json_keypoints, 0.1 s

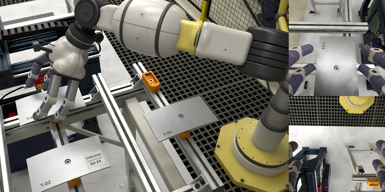R 576 12 237, 0 0 -100, -59 81 0, 202, tips 29 -117 235, 29 116 235, -29 116 235, -29 -116 235. L 1021 638 82, 51 35 -79, 56 -83 0, 127, tips 29 77 235, 29 -76 235, -29 -77 235, -29 76 235. Camera 578 1228 783, 12 -68 -72, -98 -18 1
{"right": {"points": [576.0, 11.4, 356.7, 641.3, -78.0, 236.7, 510.7, 101.1, 236.8], "thumb": [29.5, -116.7, 234.6], "index": [29.5, 116.5, 234.7], "middle": [-29.5, 116.5, 234.7], "ring": [-29.5, -116.4, 234.7]}, "left": {"points": [960.2, 595.9, 176.8, 1062.5, 577.0, 82.2, 979.9, 698.2, 82.4], "thumb": [29.5, 76.7, 234.8], "index": [29.5, -75.6, 234.9], "middle": [-29.5, -76.9, 235.0], "ring": [-29.5, 76.3, 234.7]}}

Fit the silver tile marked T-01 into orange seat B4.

{"right": {"points": [576.0, 11.4, 356.6, 641.3, -78.1, 236.6, 510.7, 101.0, 236.6], "thumb": [29.5, -116.6, 234.7], "index": [29.5, 116.3, 234.7], "middle": [-29.5, 116.3, 234.7], "ring": [-29.5, -116.3, 234.7]}, "left": {"points": [960.4, 596.3, 176.3, 1058.9, 582.2, 81.5, 983.8, 693.0, 81.5], "thumb": [29.5, 72.4, 234.8], "index": [29.5, -64.7, 235.0], "middle": [-29.5, -66.0, 235.0], "ring": [-29.5, 64.5, 234.7]}}
